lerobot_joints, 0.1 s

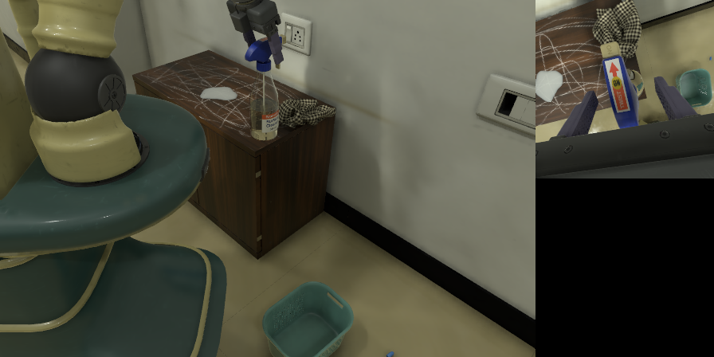R joints -70 25 -6 121 -19 16 40, 286 414 626, 25 22 -94, 66 -75 1, 77. Torso joints 330. Camera 312 -465 973, -2 78 -63, 100 2 0
{"j1.pos": -70.2, "j2.pos": 25.3, "j3.pos": -6.3, "j4.pos": 121.3, "j5.pos": -18.5, "j6.pos": 16.4, "j7.pos": 40.1, "grip.pos": 70, "t1.pos": 330.0}

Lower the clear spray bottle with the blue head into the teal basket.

{"j1.pos": -70.2, "j2.pos": 25.2, "j3.pos": -6.4, "j4.pos": 121.5, "j5.pos": -18.6, "j6.pos": 16.3, "j7.pos": 40.2, "grip.pos": 70, "t1.pos": 330.0}
